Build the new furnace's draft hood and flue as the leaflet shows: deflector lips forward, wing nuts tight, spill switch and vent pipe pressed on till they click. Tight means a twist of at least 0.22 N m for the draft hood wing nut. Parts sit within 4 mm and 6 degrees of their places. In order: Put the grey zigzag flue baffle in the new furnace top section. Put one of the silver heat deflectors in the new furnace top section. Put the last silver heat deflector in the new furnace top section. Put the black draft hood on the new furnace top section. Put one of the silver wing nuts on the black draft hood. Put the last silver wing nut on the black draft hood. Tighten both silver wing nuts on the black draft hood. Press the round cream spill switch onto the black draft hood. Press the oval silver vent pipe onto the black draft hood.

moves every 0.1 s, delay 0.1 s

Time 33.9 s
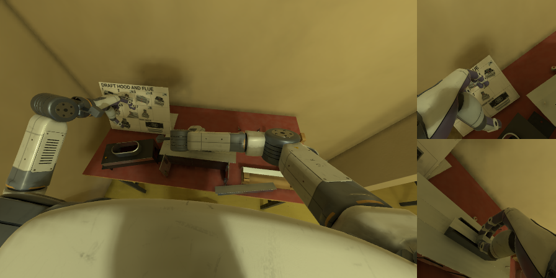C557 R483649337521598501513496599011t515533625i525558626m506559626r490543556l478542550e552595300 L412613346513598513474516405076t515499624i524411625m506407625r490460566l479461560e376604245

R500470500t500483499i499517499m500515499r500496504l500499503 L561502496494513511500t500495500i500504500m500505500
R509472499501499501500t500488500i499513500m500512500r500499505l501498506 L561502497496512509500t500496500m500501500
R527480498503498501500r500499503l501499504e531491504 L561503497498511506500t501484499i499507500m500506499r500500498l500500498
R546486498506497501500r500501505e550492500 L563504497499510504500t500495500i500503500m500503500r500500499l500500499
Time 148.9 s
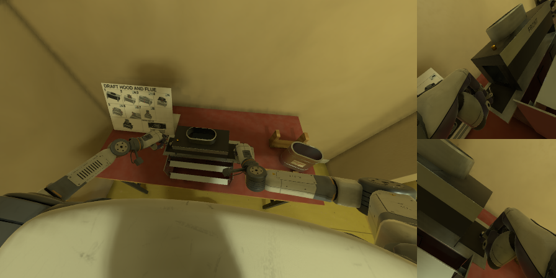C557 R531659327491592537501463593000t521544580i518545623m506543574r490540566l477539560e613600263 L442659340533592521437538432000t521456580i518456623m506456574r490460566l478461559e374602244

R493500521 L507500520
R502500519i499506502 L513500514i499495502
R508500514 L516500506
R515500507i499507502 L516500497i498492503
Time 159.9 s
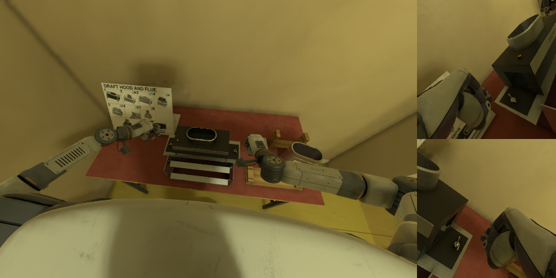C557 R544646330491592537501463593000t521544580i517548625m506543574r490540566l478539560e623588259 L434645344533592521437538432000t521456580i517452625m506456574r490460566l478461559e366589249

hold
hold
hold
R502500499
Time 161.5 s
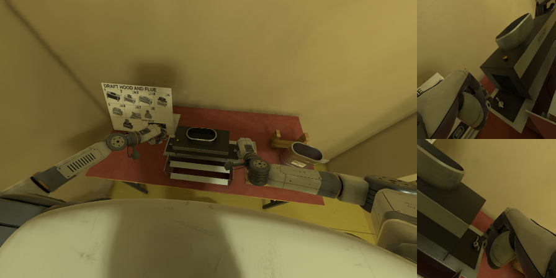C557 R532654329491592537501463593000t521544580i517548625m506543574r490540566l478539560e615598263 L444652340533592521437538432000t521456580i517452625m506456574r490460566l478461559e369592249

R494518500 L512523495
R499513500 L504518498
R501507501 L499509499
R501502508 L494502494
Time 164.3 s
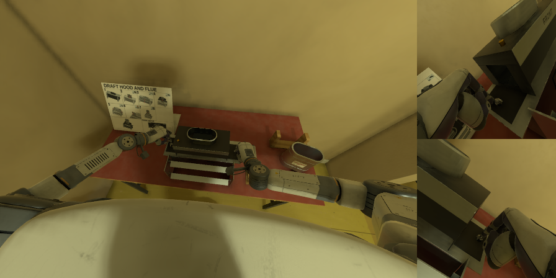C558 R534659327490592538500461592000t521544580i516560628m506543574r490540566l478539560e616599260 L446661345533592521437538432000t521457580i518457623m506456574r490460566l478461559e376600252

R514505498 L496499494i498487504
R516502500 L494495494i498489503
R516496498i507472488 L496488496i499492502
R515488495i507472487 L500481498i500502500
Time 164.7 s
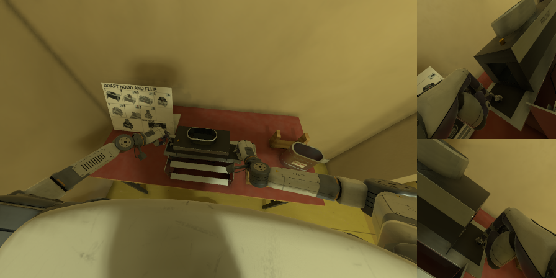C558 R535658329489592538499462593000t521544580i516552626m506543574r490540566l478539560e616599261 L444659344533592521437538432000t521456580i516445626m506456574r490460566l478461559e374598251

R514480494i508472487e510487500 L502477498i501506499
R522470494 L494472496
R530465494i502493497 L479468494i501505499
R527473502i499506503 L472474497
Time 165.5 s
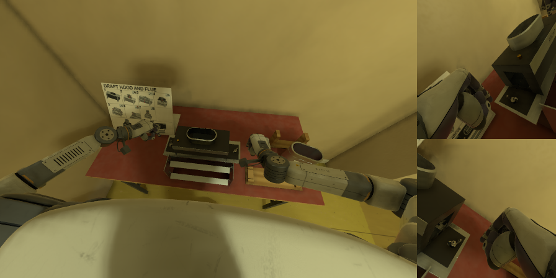C557 R545646330491592537501463593000t521544580i517547624m506543574r490540566l478539560e624588257 L434646343533592521437538432000t521456580i517452624m506456574r490460566l478461559e366587249

Ri500501500
hold
R498500501 L499501501
R498500501i499500500 L499501501
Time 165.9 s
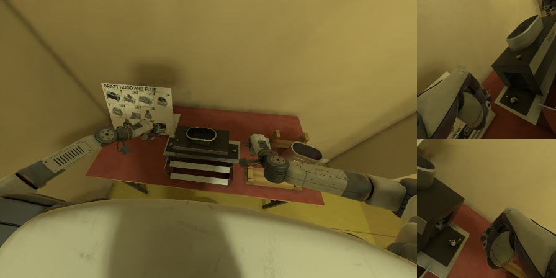C557 R545646330491592537501463593000t521544580i518547624m506543574r490540566l478539560e624588258 L434646344533592521437538432000t521456580i517452624m506456574r490460566l478461559e366587250

Ri500499500
R500500500
Ri500501500
hold
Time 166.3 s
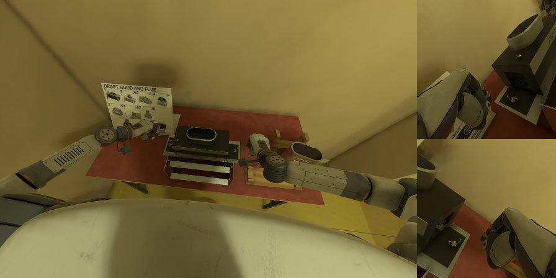C557 R544646330491592537501463593000t521544580i517547624m506543574r490540566l478539560e623589258 L434646344533592521437538432000t521456580i517452624m506456574r490460566l478461559e366587250

R498502500 L500501500
R491509497i500502501
R482517493i500502501
R475523491e482522509
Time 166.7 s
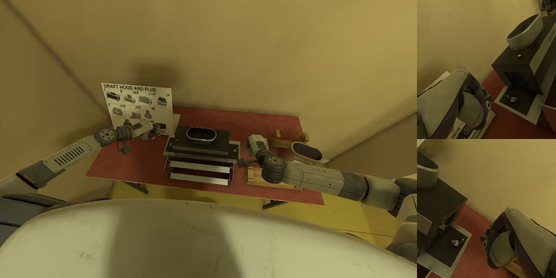C557 R543648329491592537501463593000t521544580i518546624m506543574r490540566l478539560e623590259 L434646344533592521437538432000t521456580i517452624m506456574r490460566l478461559e366587250

R475524492e481522509
R483524495e485517505
R494522498e491512500
R500516499e496506499
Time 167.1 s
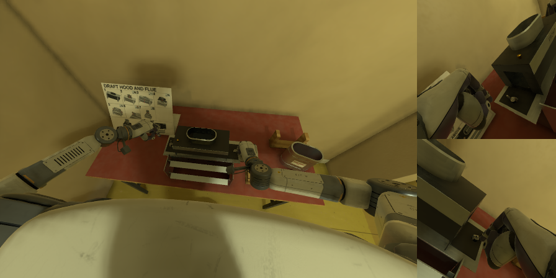C557 R535658327491592537501463593000t521544580i518548625m506543574r490540566l478539560e615599261 L434646344533592521437538432000t521456580i517452624m506456574r490460566l478461559e366587250

R500509499
R495503498
R491500497
R488499500
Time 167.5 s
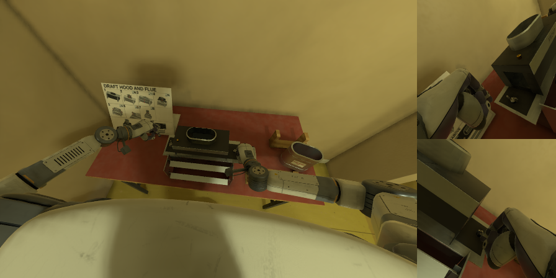C557 R534660326491592537501463593000t521544580i518548625m506543574r490540566l478539560e614600261 L434646344533592521437538432000t521456580i517452624m506456574r490460566l478461559e366587250

R488499505
R489501508
R490501509
R490501505
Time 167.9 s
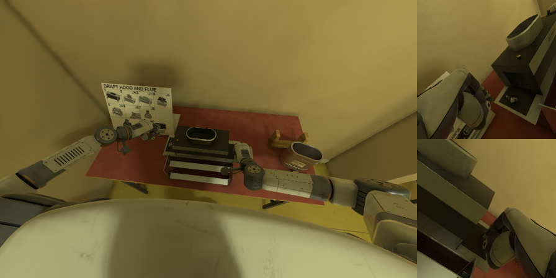C557 R530660328492592537502463593000t521544580i518542622m506543574r490540566l478539560e610602264 L434645344532592521437538432000t521456580i517452624m506456574r490460566l478461559e365587250

R491501501
R491501503
R491501507i499507503
R493500512i498508503
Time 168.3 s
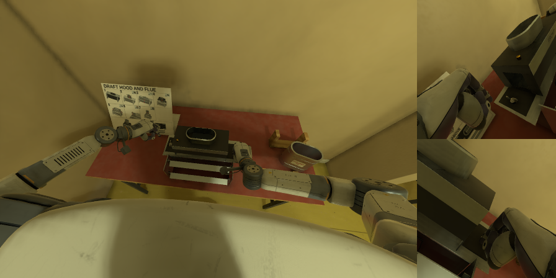C557 R530660328492592537502463593000t521544580i519540621m506543574r490540566l478539560e610602264 L434646344532592521437538432000t521456580i517452624m506456574r490460566l478461559e365587250

R494500516
R496500519i498511504e497497509
R498501519i497515506e498496509
R499501516i496519508 L498502503
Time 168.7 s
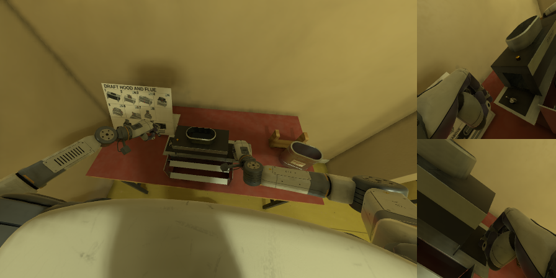C557 R530660331491593536501463593000t520542581i520533618m506543574r490540566l478539560e610602266 L434645344532592521437538432000t521456580i517452624m506456574r490460566l478461559e365587251

Ri496522509
Ri495525510
Ri495528511
Ri494530511
Ri494532511
Ri494534511
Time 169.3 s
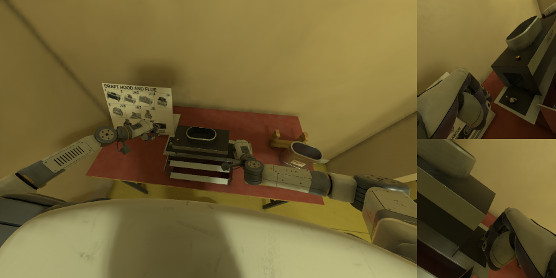C557 R530660332491593536500464593000t520542581i520532617m506543574r490540566l478539560e611601267 L434645344532592521437538432000t521456580i517452624m506456574r490460566l478461559e366587251

R497500511i494535511
R493500506i494536511
R491497504i493537510
R492491505i494537509
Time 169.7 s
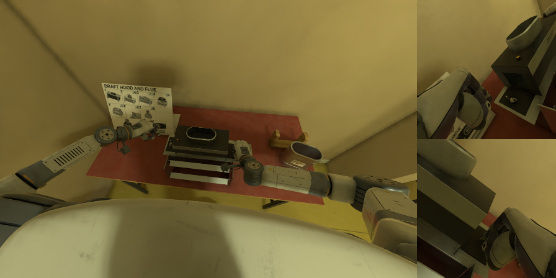C557 R530660330491593536501463593000t520543581i519536619m506543574r490540566l478539560e610601266 L434645344532592521437538432000t521456580i517452624m506456574r490460566l478461559e365587251

R492483508i494536508
R493474510i494535507
R509465510i494536507e515481501
R545468505i496523503e537463483
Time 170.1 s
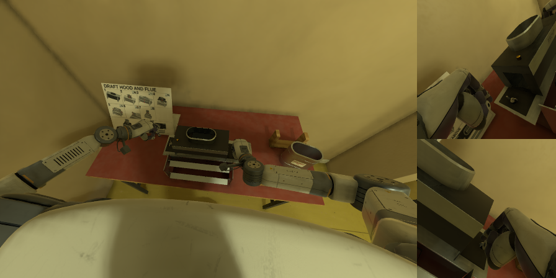C557 R529653331491592537501462593000t521544580i515561628m506543574r490540566l478539560e611601266 L434645344533592521437538432000t521456580i517452624m506456574r490460566l478461559e366587250

R556474498i502489498e543459473
R539484496i503479497
Ri503483497
Ri501492498
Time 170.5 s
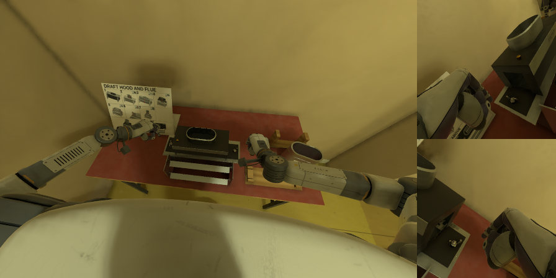C557 R544646330491592537501463593000t521544580i517552626m506543574r490540566l478539560e623588259 L434645344532592521437538432000t521456580i517452624m506456574r490460566l478461559e365587250

hold
hold
hold
R502500498
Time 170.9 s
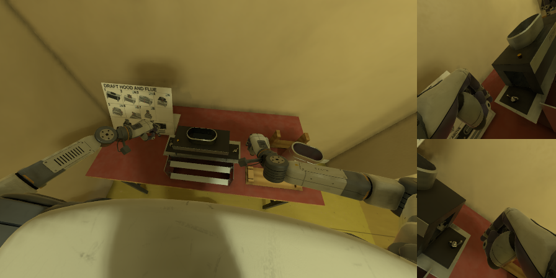C557 R544646330491592537501463593000t521544580i517548625m506543574r490540566l478539560e624588259 L434646344533592521437538432000t521456580i517452624m506456574r490460566l478461559e366587250

R502500499
hold
hold
hold
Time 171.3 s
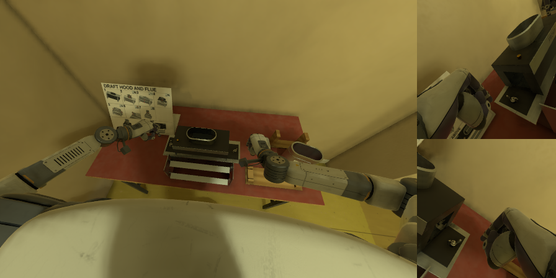C557 R545646330491592537501463593000t521544580i517548625m506543574r490540566l478539560e624588258 L434646344533592521437538432000t521456580i517452624m506456574r490460566l478461559e366587249

hold
R488508503
R476517507
R466523509
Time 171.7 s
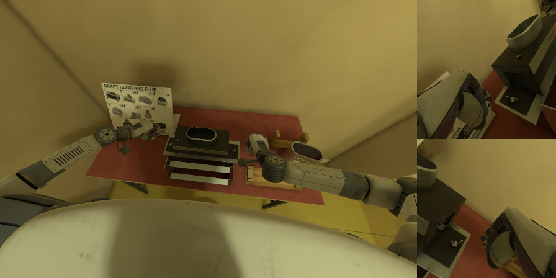C557 R542647331491592537501463593000t521544580i517548625m506543574r490540566l478539560e623589259 L434646344533592521437538432000t521456580i517452624m506456574r490460566l478461559e366587250

R468524509
R477524506e479518513
R489523502
R497516501
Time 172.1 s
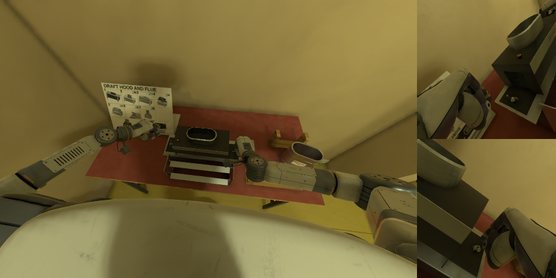C557 R532657333491592537501463593000t521544580i517548625m506543574r490540566l478539560e613599265 L434646344533592521437538432000t521456580i517452624m506456574r490460566l478461559e366587250

R501509500
R504503501
R508500501
R510499499
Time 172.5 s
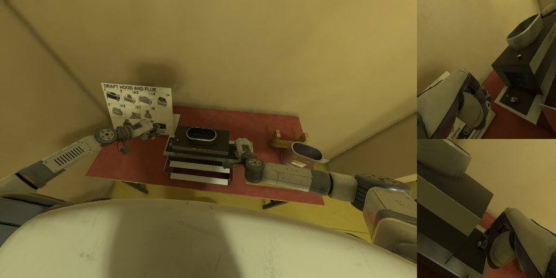C557 R532660334491592537501463593000t521544580i517548625m506543574r490540566l478539560e611600265 L434646344533592521437538432000t521456580i517452624m506456574r490460566l478461559e366587250

R511500495
R511501492
R511502491
R510502495
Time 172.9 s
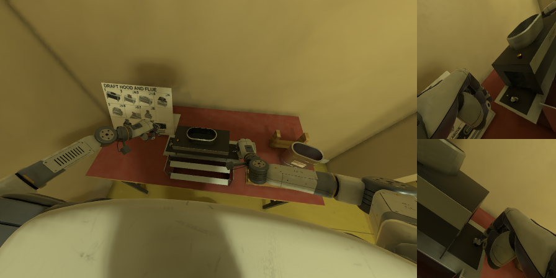C557 R536660332490592537501462593000t521544580i516555626m506543574r490540566l478539560e615599262 L435646344533592521437538432000t521456580i517452624m506456574r490460566l478461559e367587249

R510502499i500494498
R509502497
R505502492i501492498
R498500488i501494498
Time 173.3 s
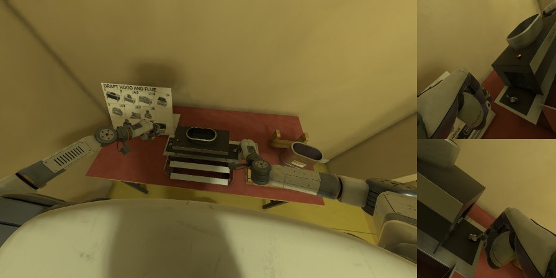C557 R537660331491592537501463593000t521544580i517547624m506543574r490540566l478539560e615598261 L434646344532592521437538432000t521456580i517452624m506456574r490460566l478461559e365587250

R496500488i500499500
R494500488i500501500e500501499
R494501490
R496500494
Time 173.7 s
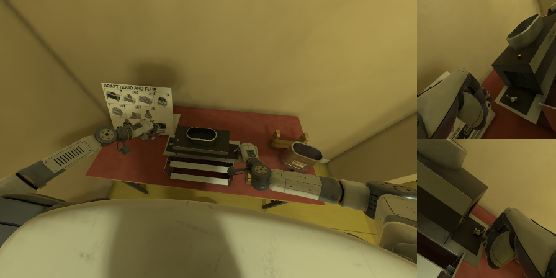C557 R536660327491592537501463593000t521544580i518546624m506543574r490540566l478539560e616599260 L434646344533592521437538432000t521456580i517452624m506456574r490460566l478461559e366587250

hold
hold
hold
hold
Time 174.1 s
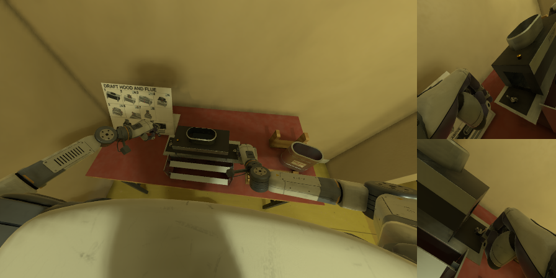C557 R535660326491592537501463593000t521544580i518545624m506543574r490540566l478539560e615599260 L434646344533592521437538432000t521456580i517452624m506456574r490460566l478461559e366587250

Ri500502501
R499500501
R498500501
hold
Ri499501500
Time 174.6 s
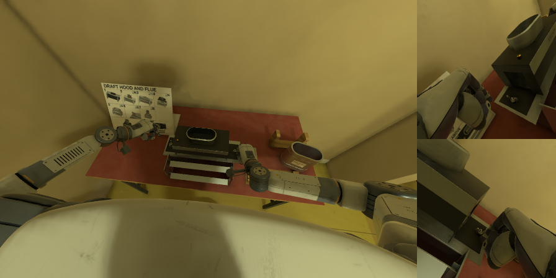C557 R535660326491592537501463593000t521544580i518547624m506543574r490540566l478539560e615600260 L434646344533592521437538432000t521456580i517452624m506456574r490460566l478461559e366587250

hold
hold
R496499499
R491498499i500502501
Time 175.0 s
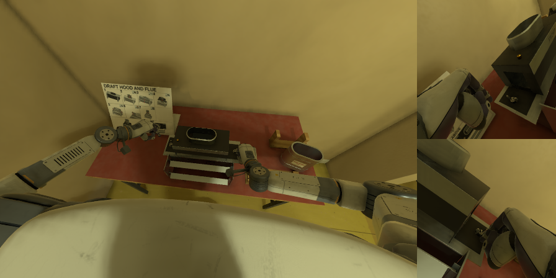C557 R535660326491592537501463593000t521544580i518546624m506543574r490540566l478539560e615600261 L434646344533592521437538432000t521456580i517452624m506456574r490460566l478461559e366587250

R487498502
R488500506
R489501508
R491501508
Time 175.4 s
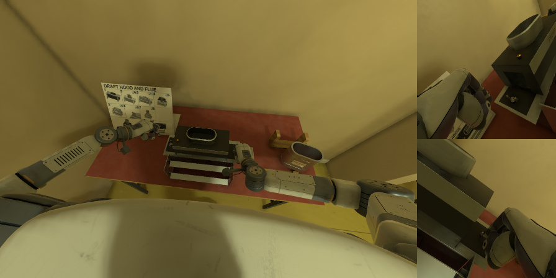C557 R531660327491592537501463593000t521544580i518545624m506543574r490540566l478539560e612602263 L434646344533592521437538432000t521456580i517452624m506456574r490460566l478461559e366587250

R492500504
R493500501i499505502
R493500503i499506502
R493500507i499507502
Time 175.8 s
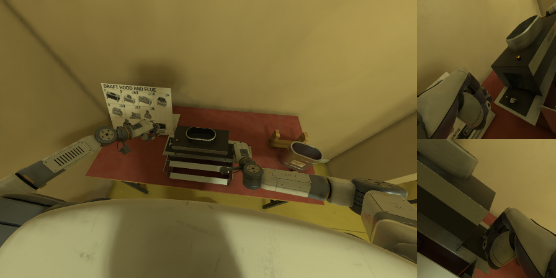C557 R529660328491592537501463593000t521544580i518543623m506543574r490540566l478539560e610603264 L434645344532592521437538432000t521456580i517452624m506456574r490460566l478461559e365587250

R500500512
R504499516i498509503e500495508
R509500515i498510503
R508501511i499505502
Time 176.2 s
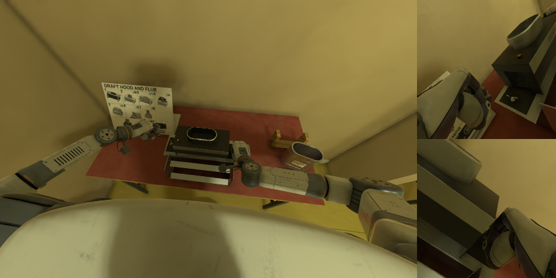C557 R529660331491592537501463593000t521544580i518546624m506543574r490540566l478539560e610603265 L434646344533592521437538432000t521456580i517452624m506456574r490460566l478461559e366587250

R505500506i500499500
hold
Ri500497499
Ri500499500
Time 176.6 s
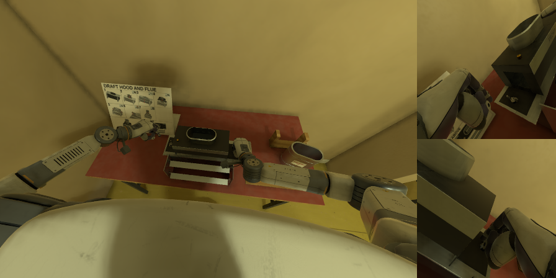C557 R530660334491592537501463593000t521544580i517549625m506543574r490540566l478539560e610601266 L434646344533592521437538432000t521456580i517452624m506456574r490460566l478461559e366587250

hold
hold
hold
R505499501
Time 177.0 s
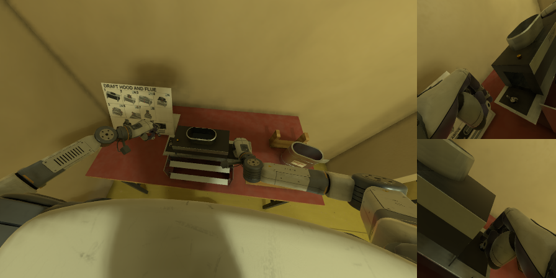C557 R530660334491592537501463593000t521544580i517548625m506543574r490540566l478539560e610601266 L434646344533592521437538432000t521456580i517452624m506456574r490460566l478461559e366587250

R510499501
R513499499
R512500494
R510500492
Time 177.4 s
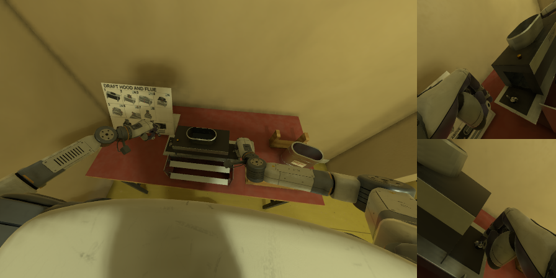C557 R534660333491592537501463593000t521544580i517550625m506543574r490540566l478539560e613599264 L434646344533592521437538432000t521456580i517452624m506456574r490460566l478461559e366587250

R509501492
R509502496i500497499
R508502499i501492498
R508502498i501490497
